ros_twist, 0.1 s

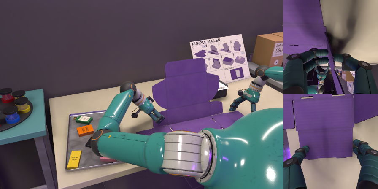R 544 -287 19, -2 31 -95, 100 7 0, 116, tips 0 -66 145, 12 66 147, -12 68 146. L 591 127 44, 4 -65 -75, 100 6 0, 8, tips 0 13 128, 12 -13 127, -12 -12 130. Base. Camera -347 453 713, 85 -21 -48, -25 -97 -1

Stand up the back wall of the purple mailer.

right_twist: {linear: {x: 0.000, y: 0.000, z: 0.000}, angular: {x: 0.00, y: 0.00, z: 0.00}}
right_gripper: {position: 0.100}
right_thumb: {thumb_x: 0.000, thumb_y: 0.000, thumb_z: 0.000}
right_index: {index_x: 0.000, index_y: 0.000, index_z: 0.000}
right_middle: {middle_x: 0.000, middle_y: -0.011, middle_z: -0.004}
left_twist: {linear: {x: 0.005, y: -0.006, z: 0.005}, angular: {x: -0.06, y: 0.86, z: 1.00}}
left_gripper: {position: 0.022}
left_thumb: {thumb_x: 0.000, thumb_y: 0.019, thumb_z: -0.003}
left_index: {index_x: 0.000, index_y: -0.009, index_z: 0.001}
left_middle: {middle_x: 0.000, middle_y: -0.015, middle_z: -0.004}
cmd_vel: {linear: {x: 0.000, y: 0.000}, angular: {z: 0.00}}
